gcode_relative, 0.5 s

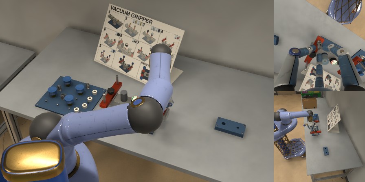R 249 -380 173, 0 0 -100, 53 85 0, 22, tips 0 -19 146, 16 9 146, -16 9 147. Base. Camera -682 -165 1145, 72 -10 -68, -13 -99 1

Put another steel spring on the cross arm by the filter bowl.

G91 G1 X1.3 Y1.5 Z11.4
